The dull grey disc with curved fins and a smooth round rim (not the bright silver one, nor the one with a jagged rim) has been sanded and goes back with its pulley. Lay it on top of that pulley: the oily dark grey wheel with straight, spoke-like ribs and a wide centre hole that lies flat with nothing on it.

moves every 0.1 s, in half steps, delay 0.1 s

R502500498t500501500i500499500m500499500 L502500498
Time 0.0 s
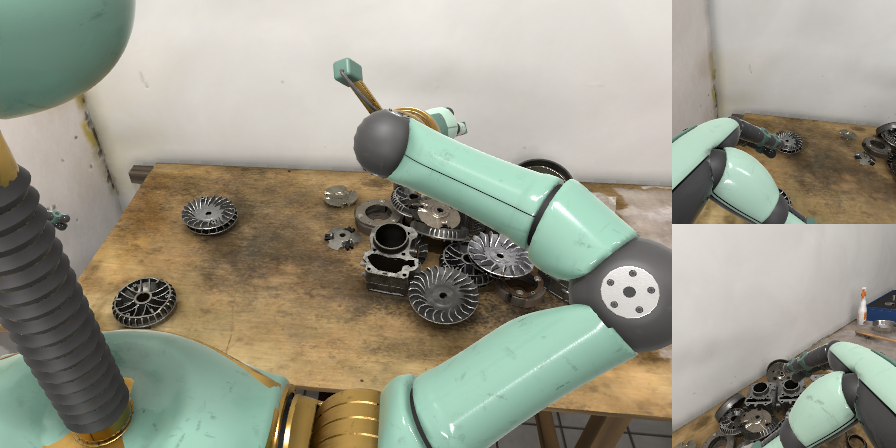C539 R519579388474561575594496535081t513490603i518589604m503589605e545561306 L409606374575563520526499403081t513510603i518411604m503411605e355616310

R514504506500498496500t500509501i500491501m500491500e506510510
R533512521500496490500t500511501i500487501m500488500e519528519
R551520534499496482500t500515501i500486501m500488500e525542527
R566528544499494476500t500512500i500488500m500488500e527548527
R574538547499494476500t500512500i500489500m500488500e523544519
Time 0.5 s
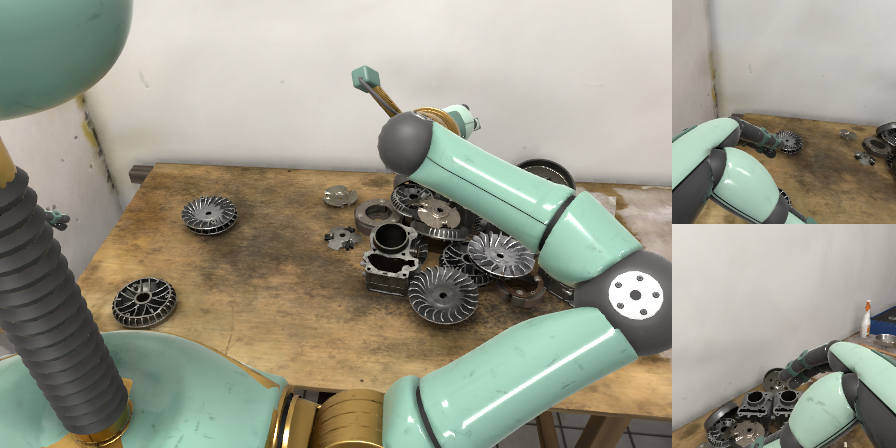C539 R527582394478564574591487538061t513502605i518575606m503577605e549567310 L409606374575563520526499403081t513510603i518411604m503411605e355615310

R578546545499494474500t500512500i500490500m500488500
R576550541499494474500t500503500i500500499m500495500
R569556536499494474500t501511499i500494499m500497499
R569562530499494474500t500502500i500496500m500496500
R573564525499494474500t500503500m500495500
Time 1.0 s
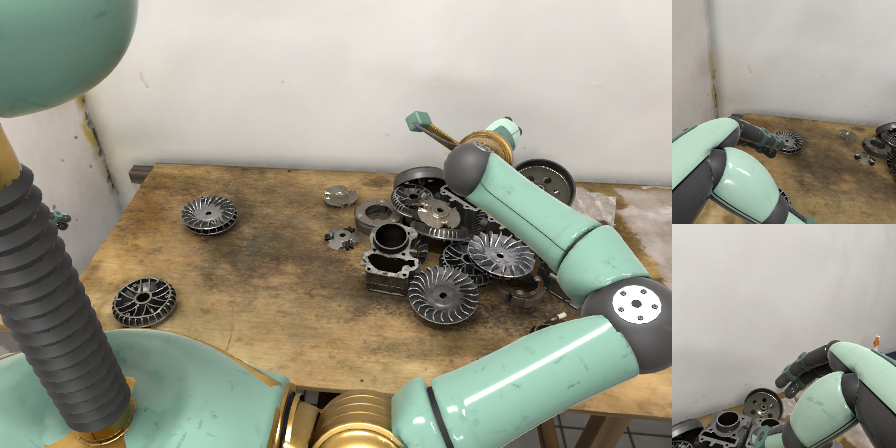C539 R548596407490569572583466544037t513516604i518565605m503566605e554577313 L409606374575563520526499403081t513510603i518411604m503411605e355616309

R573568519499494472500t500506499i500496500m500497500
R569572514499492472500t501522494i500487497m500493498
R566576506499492472500t500507499i500495499m500498499
R566580500499494470500t500495501i500503501m500500501
R560580496497492466500 L498500496
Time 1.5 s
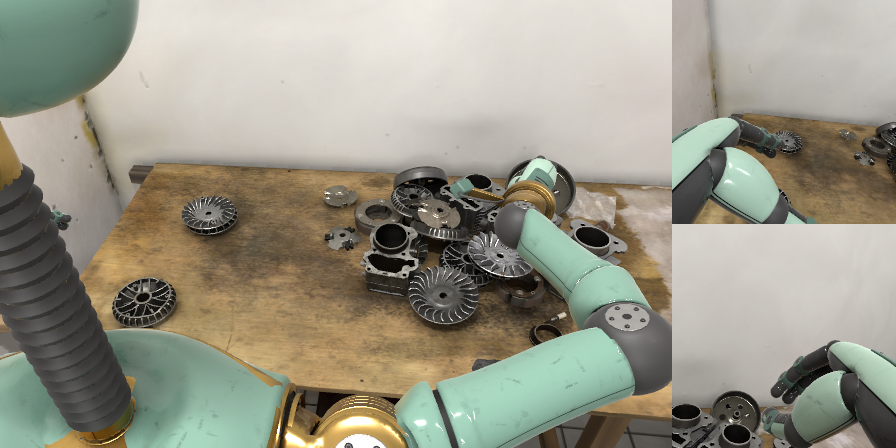C539 R568616412504571570568447550015t513529602i518554604m503559604e556586314 L409606374575563520526499403081t513510603i518411604m503411605e355616309

R554578494497492466500i500505501m500502501
R546578490497492466500
R540580487497492466500
R538578487497492468500
R534576487497492468500
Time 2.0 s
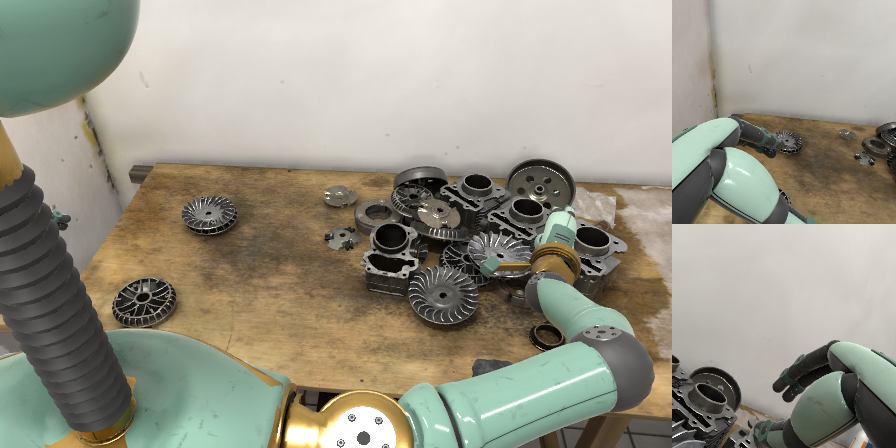C539 R583638410521569569544430556030t513518604i518561605m503561605e557597318 L409606374575563520526499403081t513510603i518411604m503411605e355616309

R526566489497492472500
R518550491499494478500
R510530494500496486500
R502512496
hold
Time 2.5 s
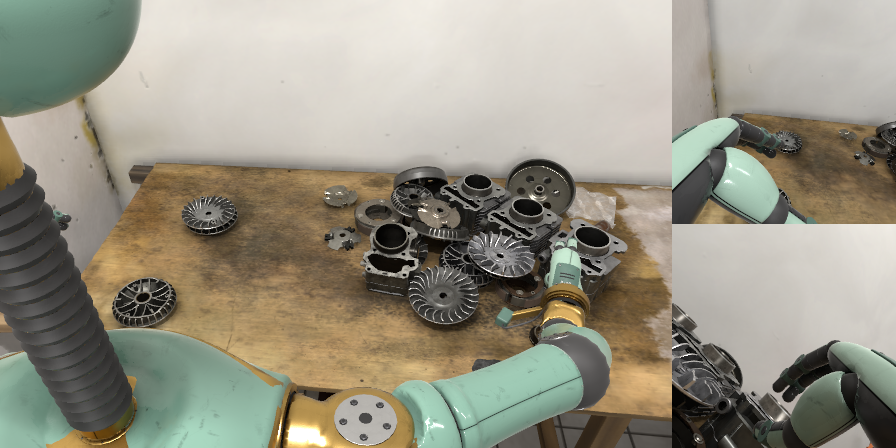C539 R589652408530565570526424560030t513518604i518561605m503561605e553608325 L409606374575563520526499403081t513510603i518411604m503411605e355616309

hold
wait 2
R498498496
R496496496
hold
hold
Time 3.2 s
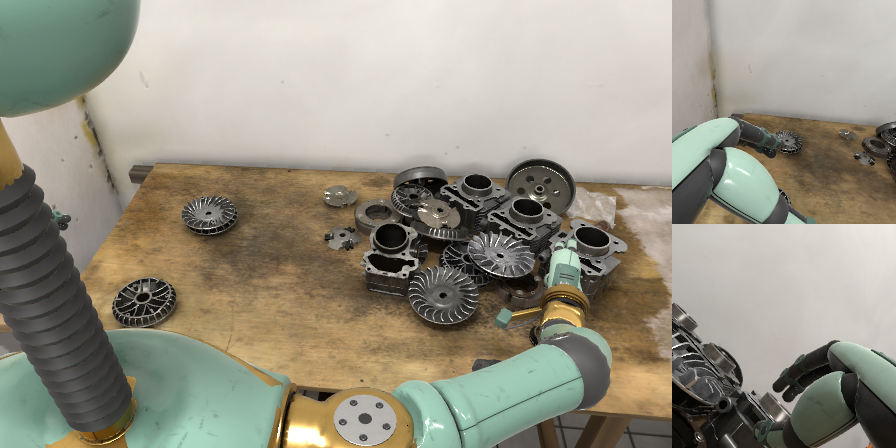C539 R589652408530565570526424560030t513518604i518561605m503561605e553607324 L409606374575563520526499403081t513510603i518411604m503411605e355616309

R496500500
R486510510
R477518523
R471520527
R473516523
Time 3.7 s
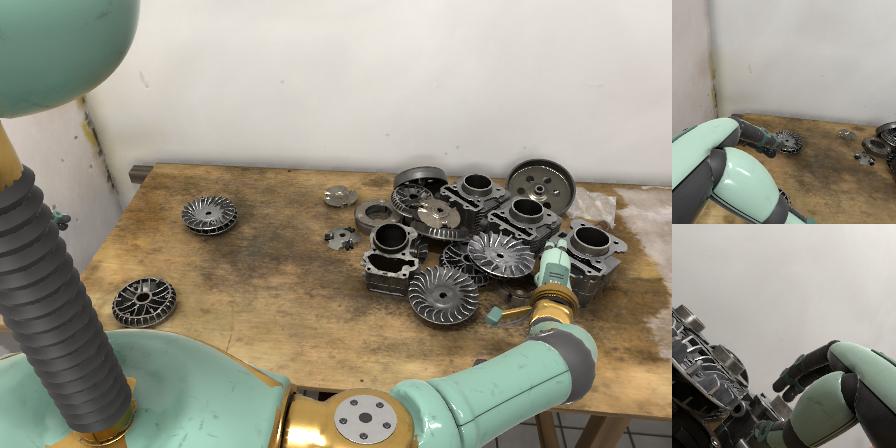C539 R586655411530565570526424560030t513518604i518561605m503561605e551609327 L409606374575563520526499403081t513510603i518411604m503411605e355616309

R481508515
R486500508
R490498506
R490498506
R490498504
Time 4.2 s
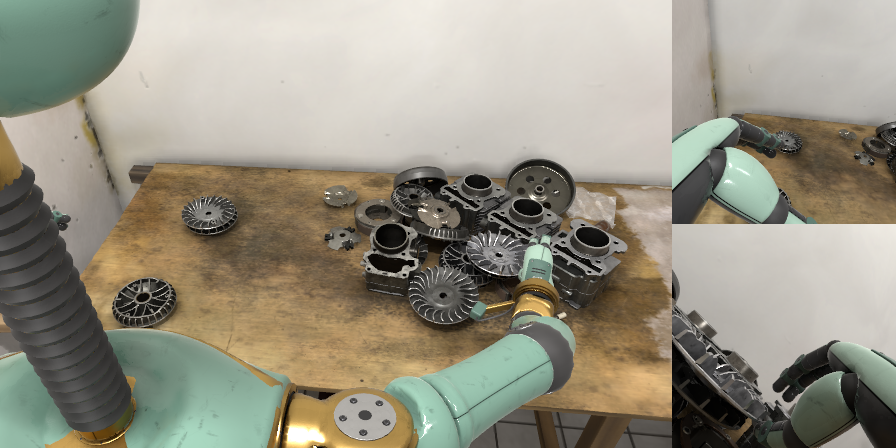C539 R582657416530565570526424560030t513518604i518561605m503561605e548612331 L409606373575563520526499403081t513510603i518411604m503411605e355616309

R492498504
R494498502
R496498498
hold
hold
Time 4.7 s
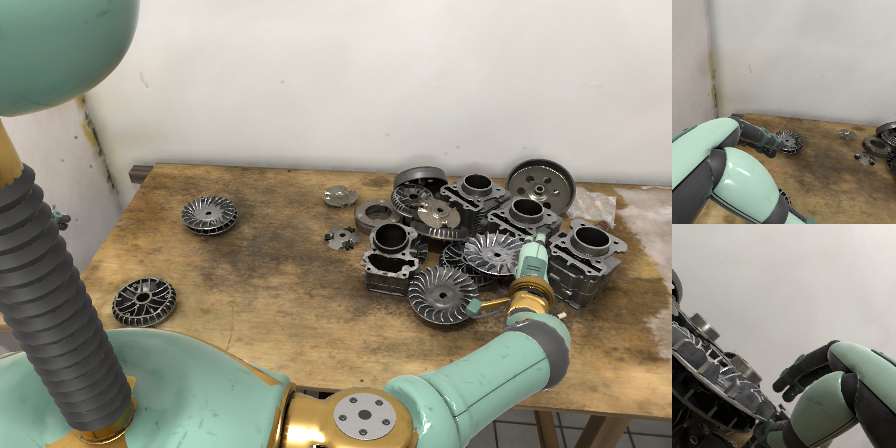C539 R580657417530565570526424560031t513518604i518561605m503561605e548612332 L409606374575563520526499403081t513510603i518411604m503411605e355616309

R499496480
R499492462500498500500
R493490460502488498500
R483492465504478496500
R471494463504470496500
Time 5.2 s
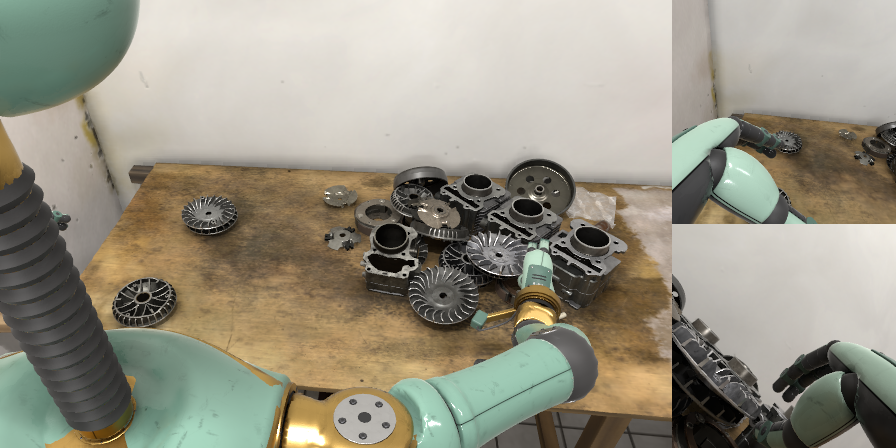C539 R579655410527564572521423561031t513518604i518561605m503561605e552608327 L409606373575563520526499403081t513510603i518411604m503411605e355616309

R461492461504468494500
R456494458506468494500e517498459
R454496452506466496500e515500459
R446500446506466496500e511494468
R440506440506466494500
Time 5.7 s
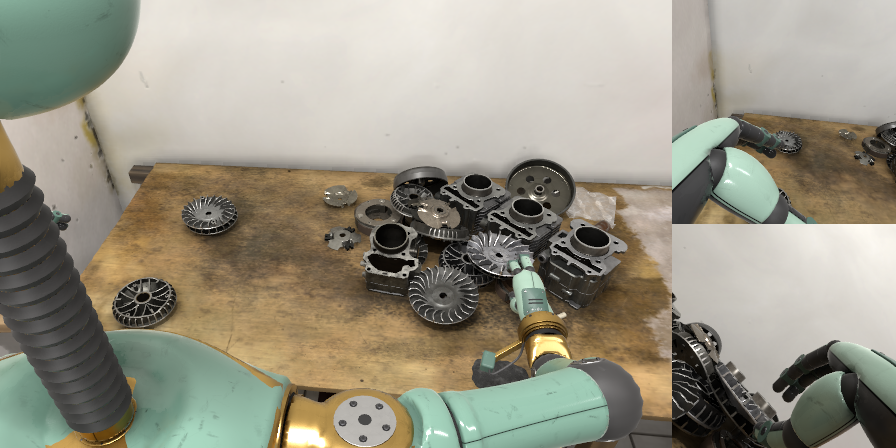C539 R568654399507560580499420560031t513518604i518561605m503561605e557606316 L409606374575563520526499403081t513510603i518411604m503411605e355616310

R436510436504468494500
R436512438504470496500
R446512452504474496500
R461512465502480496500
R477508483
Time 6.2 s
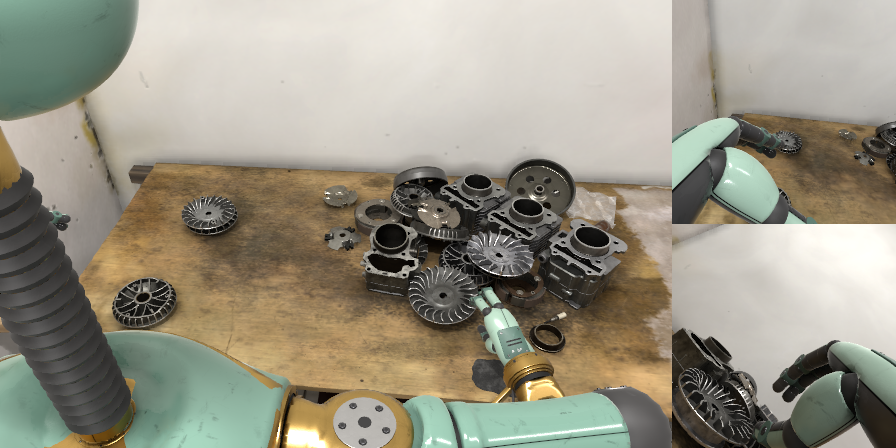C539 R551656384489557582480418554031t513518604i518561605m503561605e559605308 L409606373575563520526499403081t513510603i518411604m503411605e355616310

R492502494500496500500
hold
R500500498
R500502500
R494514510
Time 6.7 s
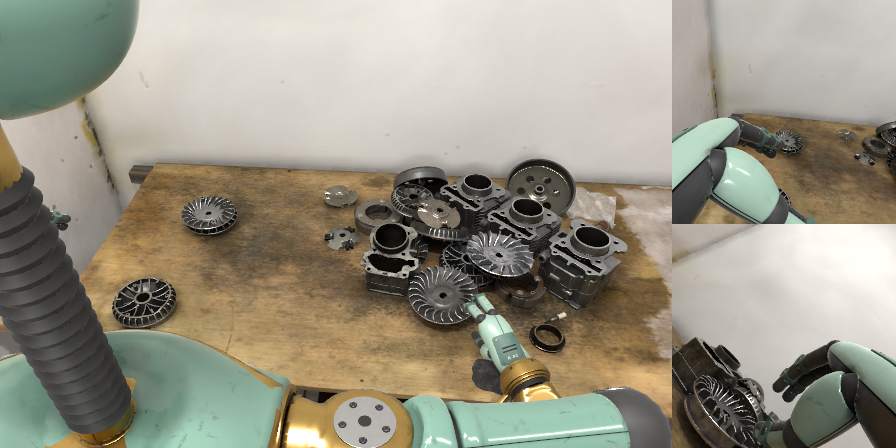C539 R550657383486557581478418553031t513518604i518561605m503561605e559606308 L409606374575563520526499403081t513510603i518411604m503411605e355616310

R493526522
R493532532
R493532536
R489532538
R487528538
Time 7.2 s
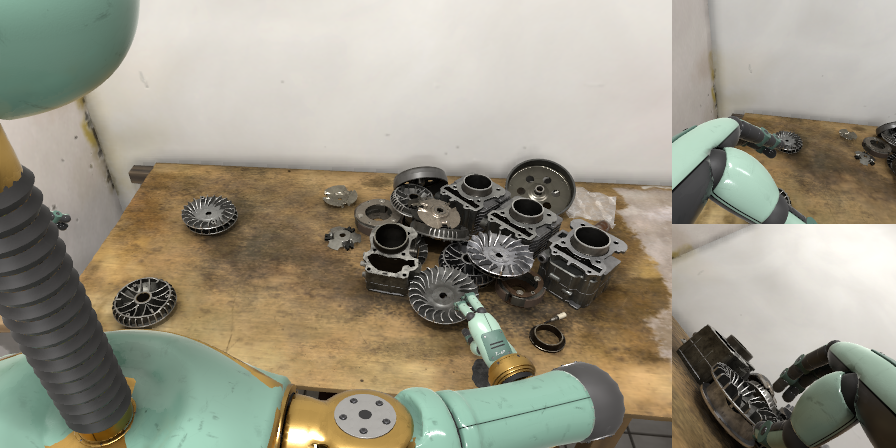C539 R548665391486557581478418553031t513518604i518561605m503561605e555611318 L409606374575563520526499403081t513510603i518411604m503411605e355616310

R489520532
R493512524
R496504512
hold
hold
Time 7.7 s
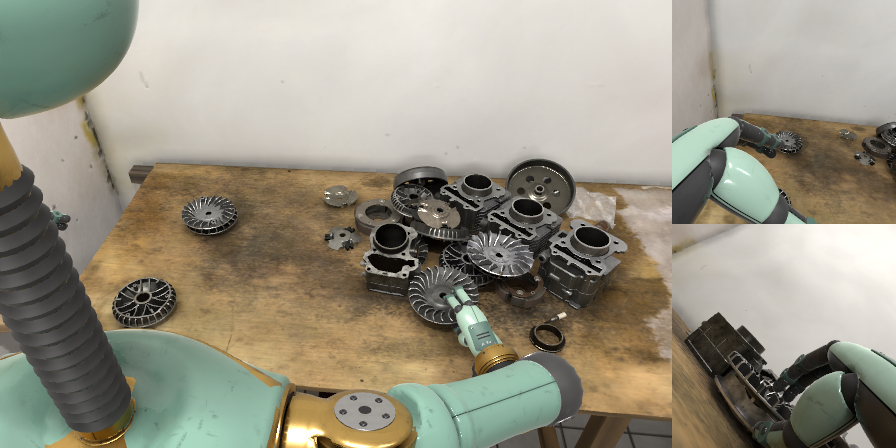C539 R546669398486557581478418553031t513518604i518561605m503561605e550617326 L409606374575563520526499403081t513510603i518411604m503411605e355616309

Rt500505500i500496500m500496500
Ri500495500m500495500
R500500498t500505500i500495500m500495500
Rt500504500i500494500m500495500
Rt500504500i500495500m500495500
Ri500494500m500495500
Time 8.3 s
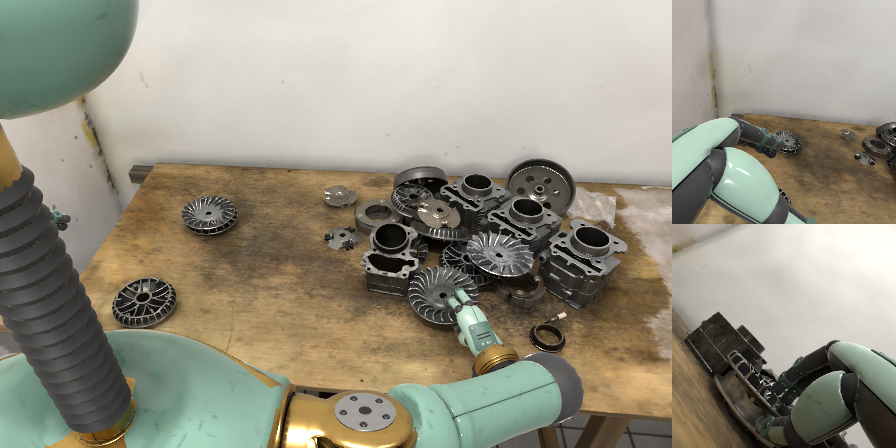C539 R546669398486557581478418553020t513523604i518555605m503556605e550617326 L409606374575563520526499403081t513510603i518411604m503411605e355616309

Rt499504500i500494500m500495500
Rt499504500i500494500m500495500
Rt500502500i500494500m500499500
Rt500502499i500498499m500498499
R500500496t501505498i500497498
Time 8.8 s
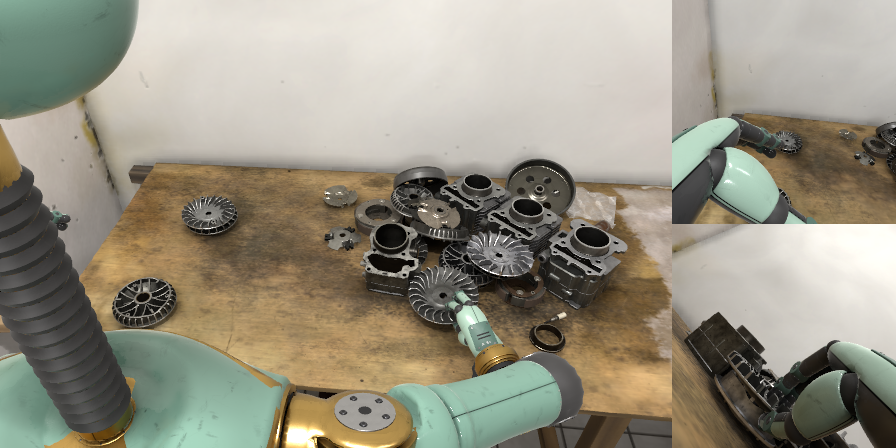C539 R546669398486557581478418553011t513526605i518548606m503551606e550617326 L409606374575563520526499403081t513510603i518411604m503411605e355616309

R502500490
R503500482t500504499
R503496474
R503490470
R503492480
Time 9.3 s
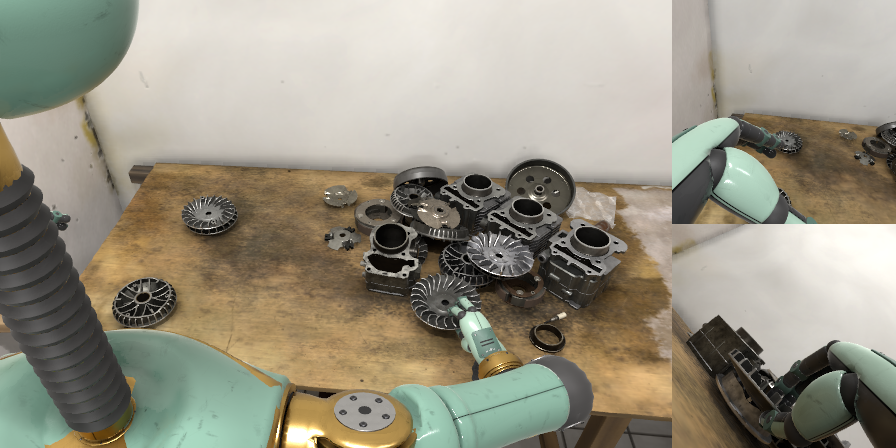C539 R547669394487557581478418554009t513527604i518548605m503550605e552616324 L409606374575563520526499403081t513510603i518411604m503411605e355616309

hold
hold
hold
hold
R500494496t500505499i499497499m500498499
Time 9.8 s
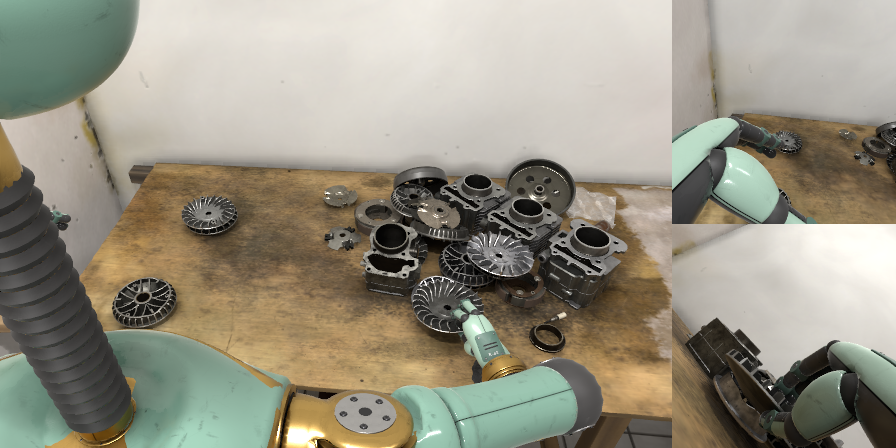C539 R547668392486557581478418553008t513528604i518547605m503550605e553614322 L409606374575563520526499403081t513510603i518411604m503411605e355616310

R504486492t501512496i499492497m500496498
R508470490t502520492i499487495m500493497
R510456488t503522491i499486494m500492496
R510442488e521462459
R508432490e520464449
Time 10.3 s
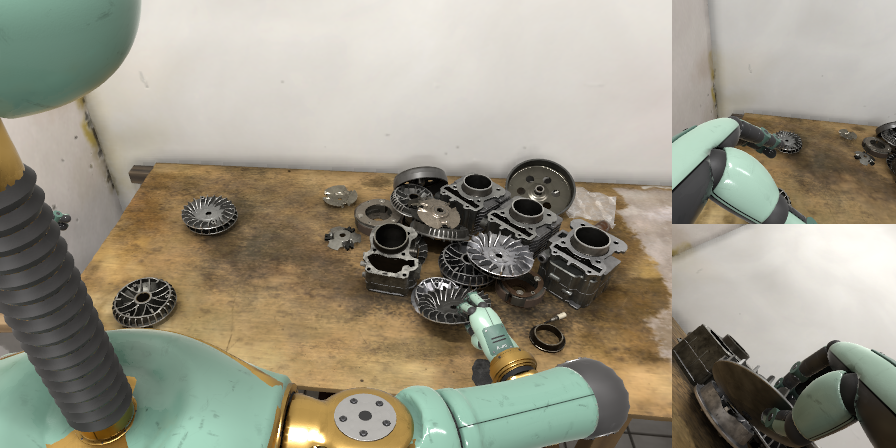C539 R549661391487557581478419554005t513530603i517546605m503549605e556609318 L409606374575563520526499403081t513510603i518411604m503411605e355616309

R504432492i500486494m501492496e516472449
R500442494
R498466496
hold
hold
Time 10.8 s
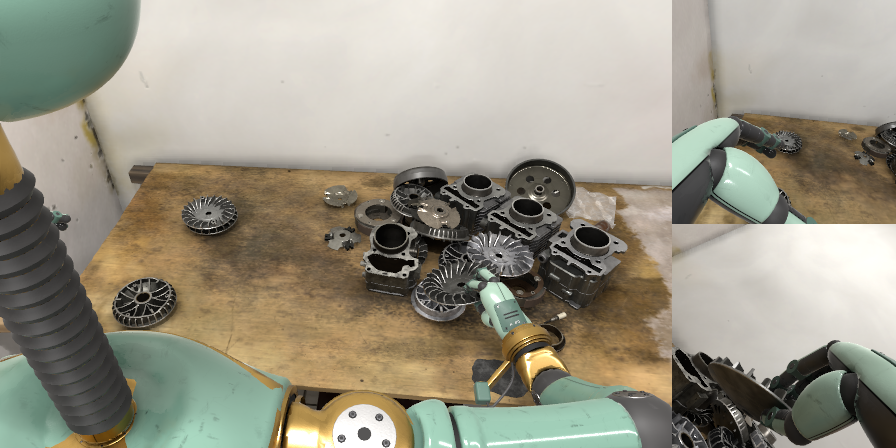C539 R550647389487557581478419554004t513529604i521544604m503549605e559602305 L409606373575563520526499403081t513510603i518411604m503411605e355616310

hold
R476478493502498500500
R452458488502494502500
R431446486502492504500
R418440489500492502500
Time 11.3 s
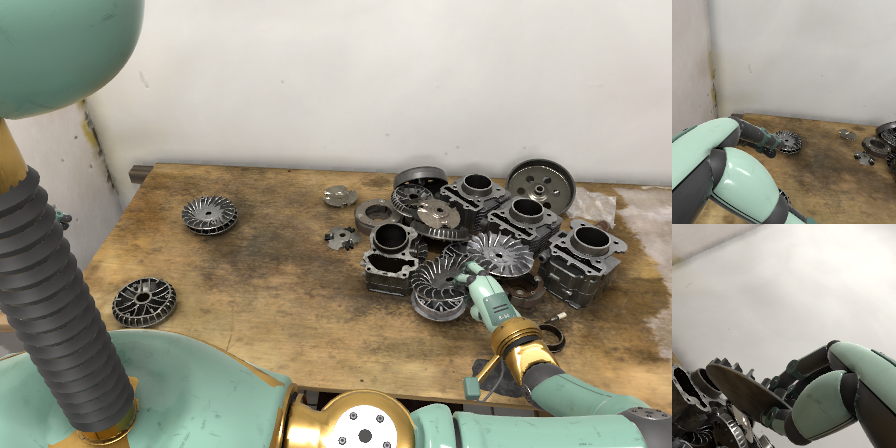C539 R543642388484557581477418553004t513529604i522544604m503549605e560602300 L409606374575563520526499403081t513510603i518411604m503411605e355616310

R410440489500492502500
R406444489502490504500
R402454495502490504500
R400462502500490504500
R398472506500490504500
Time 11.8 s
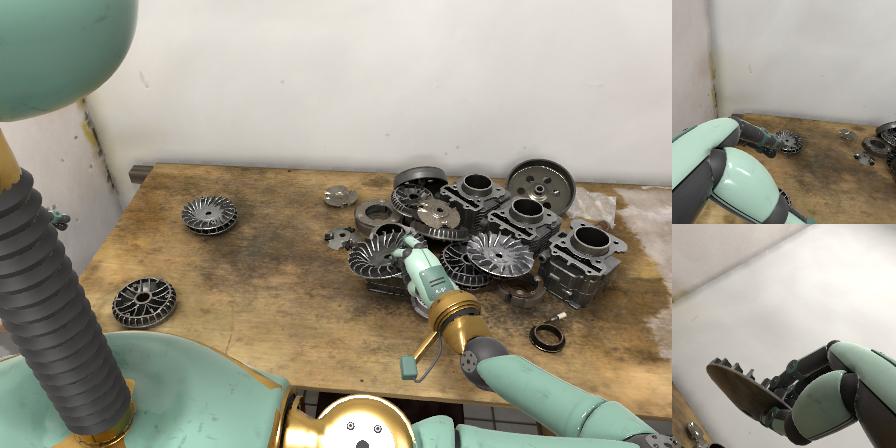C539 R518628386477556579475418551004t513529604i522543604m503549605e560603295 L409606373575563520526499403081t513510603i518411604m503411605e355616310

R396480506502490502500t504522491i495488494m501491496
R398488506500490502500e485478599
R400492510500490504500e472484605
R400498516500490504500e458490610
R403504519500492502500
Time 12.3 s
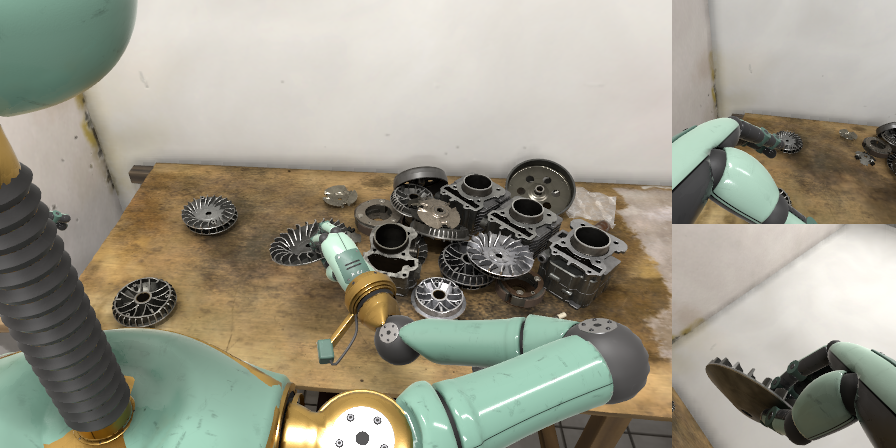C539 R489624390468556576473417550004t513530604i521544604m505549605e556596319 L409606374575563520526499403081t513510603i518411604m503411605e355616309

R403512517502492502500
R402516513502492504500
R404518513500492504500
R404520515500492504500e422530559
R405518521502492504500
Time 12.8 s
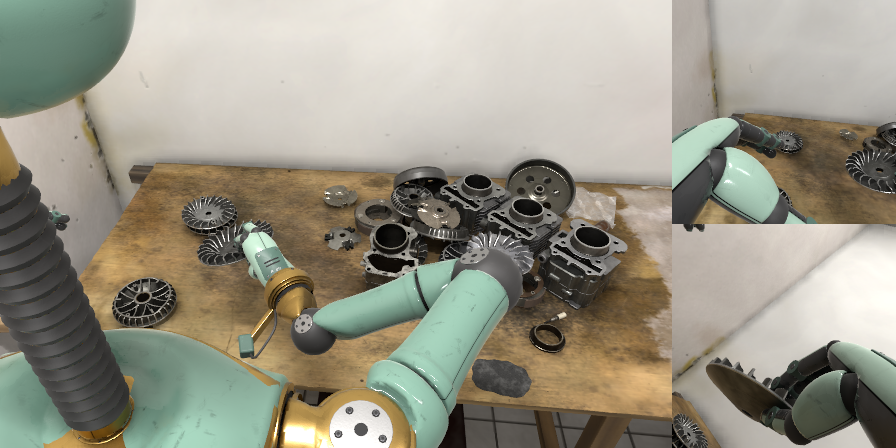C539 R462629395462556574471417548004t513530604i521544604m505549605e537598345 L408606374575563520526499403081t513510603i518411604m503411605e355616310

R405518525502492504500
R403520527502494504500t505522490
R405522525500494504500
R409526523500492504500
R415534523500490504500
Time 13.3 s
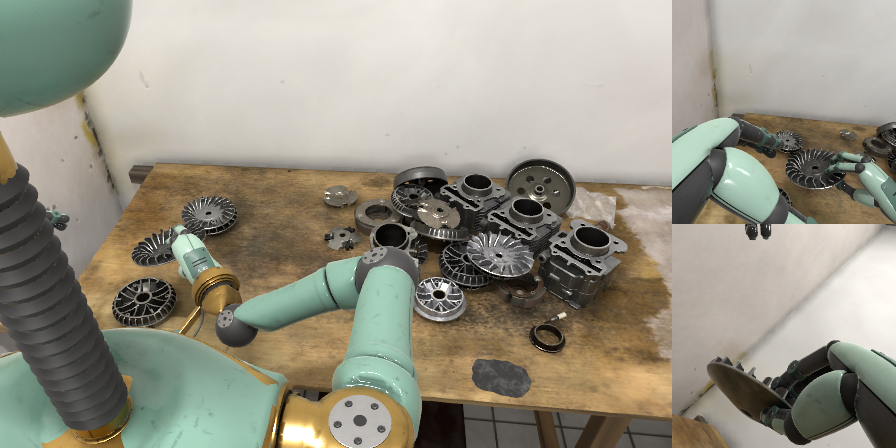C539 R434635402456555571470416546004t514530604i521544604m505549605e512606355 L408606374575563520526499403081t513510603i518411604m503411605e355616310

R427554521502492502500
R441576516
R462586507
R482586501
R496570500
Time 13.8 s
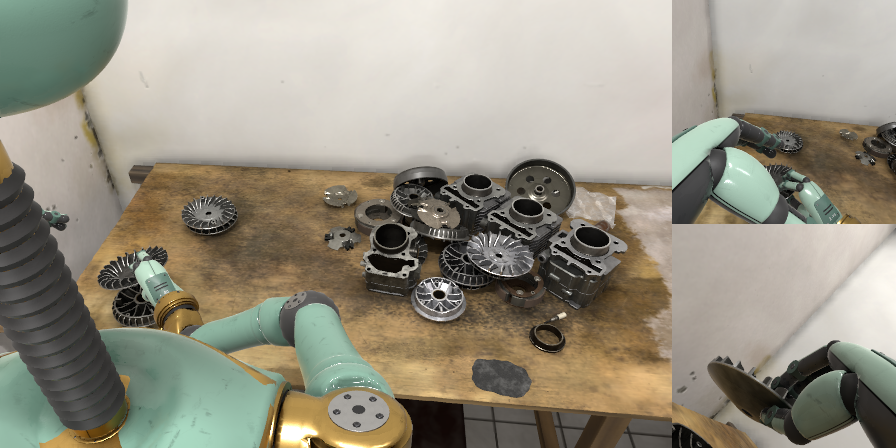C539 R416654407453554570469416544004t514530604i521544604m505549605e490620351 L408606374575563520526499403081t513510603i518411604m503411605e355615310

R502550500e465544461
R504526500
R506508498
hold
hold
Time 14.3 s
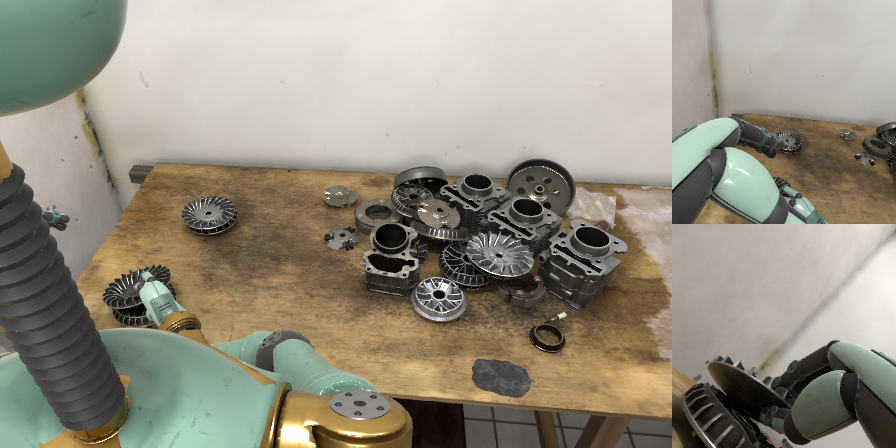C539 R415664407453554570469416544004t514530604i521544604m505549605e483629344 L408606374575563520526499403081t513510603i518411604m503411605e355615310

hold
hold
R506496496
R510496494
hold
hold
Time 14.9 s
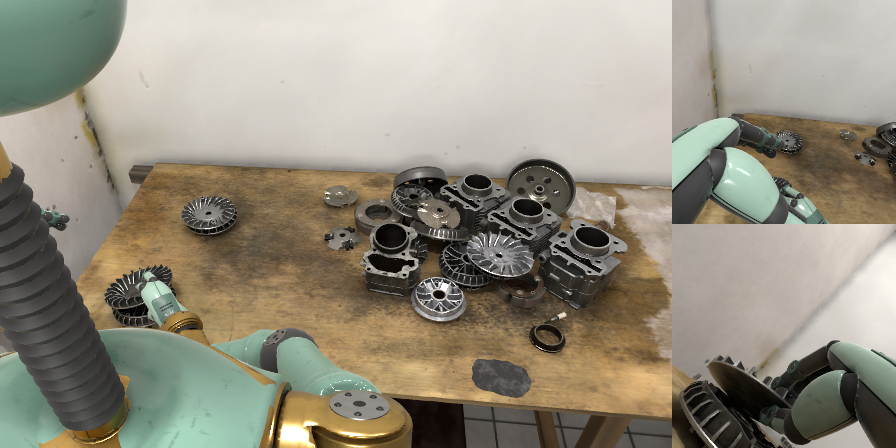C539 R416664407453554570469416544004t514530604i521544604m505549605e484629345 L408606374575563520526499403081t513510603i518411604m503411605e355615310

hold
Rt505520491i496487493
Rt502510497i497494497m499496498
Rt500499500i501500500m500501500
R504496496t499498500i502501500m500502500
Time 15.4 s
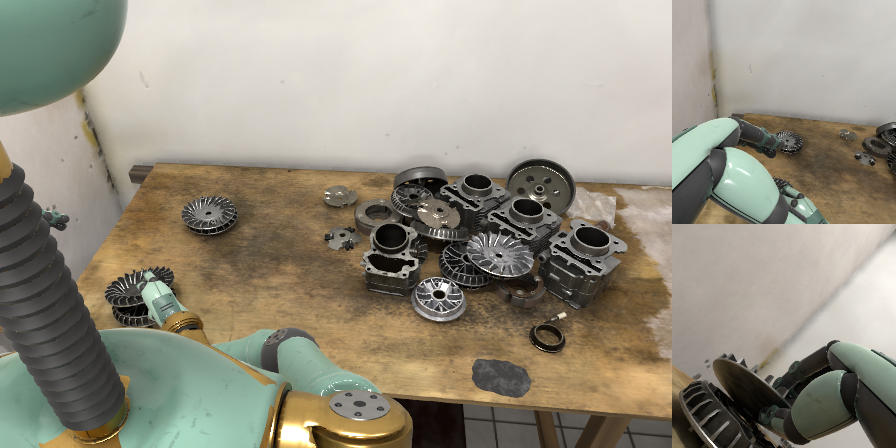C539 R416664407453554570469416544005t515529604i519545605m504548605e484629345 L408606374575563520526499403081t513510603i518411604m503411605e355615310

Rt500498500i501502500m501504500
Rt500497500i501504500m501504500
Rt499494500i500510500m500507500
Rt499493500i499510501m499506500
Rt498494500i498508501
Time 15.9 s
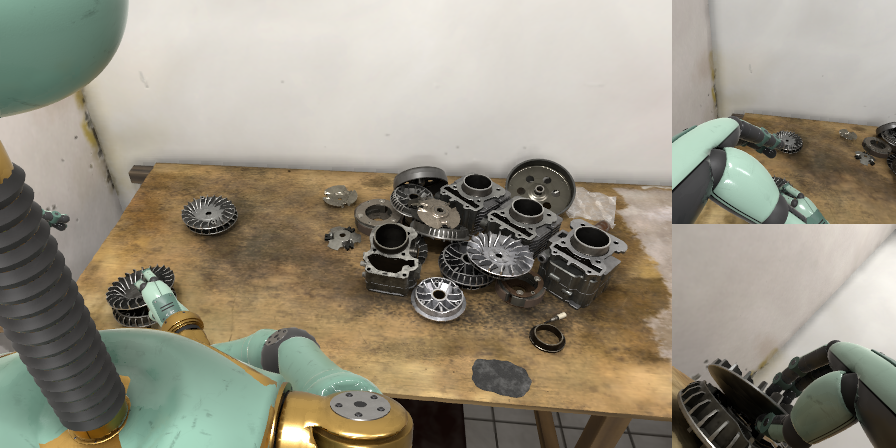C539 R416664407453554570469416544018t514522604i521551605m505555605e484629345 L408606374575563520526499403081t513510603i518411604m503411605e355615310

Ri498504501
Ri498502500m499501500
R508498490
R515498481t499501500
R519498475t499501500
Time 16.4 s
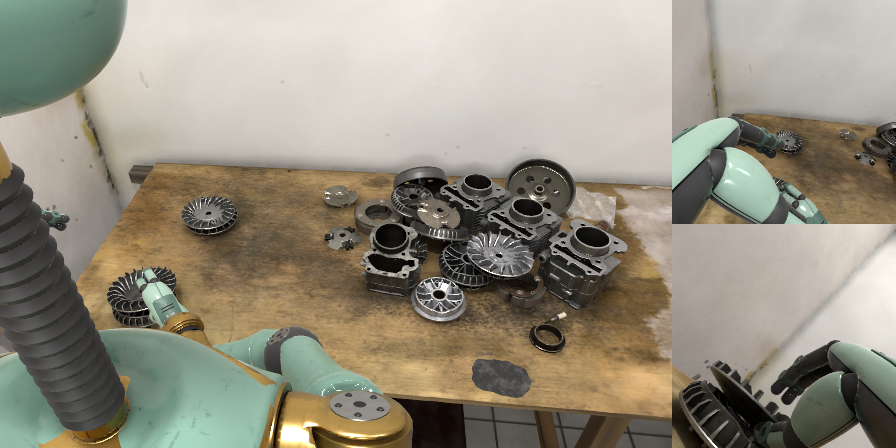C539 R417664406453554570469416544027t513518604i518557605m503558605e485629345 L408606374575563520526499403081t513510603i518411604m503411605e355615310

R519500473t499501500
R515504475
R513510478t501502500
R515508475t501502500
R519504469t501500500i500502500m500502500
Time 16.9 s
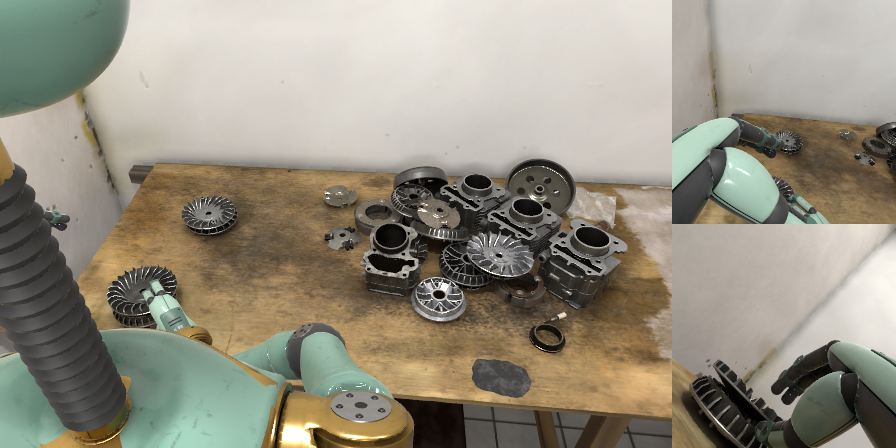C539 R421665400453554570469416544026t512519604i518558605m503558605e492629347 L408606374575563520526499403081t513510603i518411604m503411605e355615310

R523492465t500494500i500508500m500507500
R523478463m500507500
R523462465
R521448467e538480513
R517446473
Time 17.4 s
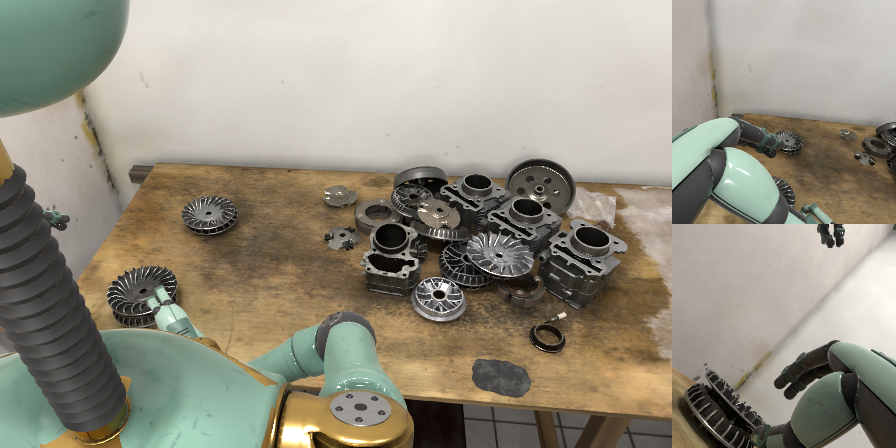C539 R427659391453554570469416544038t512514604i518565605m503565605e501627349 L409606374575563520526499403081t513510603i518411604m503411605e355615310

R511454482
R508470490
hold
R502498498
hold
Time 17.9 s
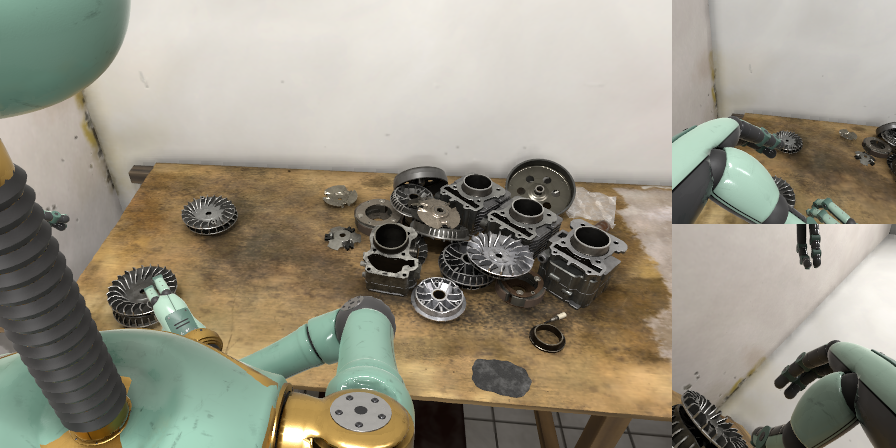C539 R429651388453554570469416544039t512514604i518566605m503565605e506622351 L408606374575563520526499403081t513510603i518411604m503411605e355616310

hold
hold
hold
R500500500
R500502500
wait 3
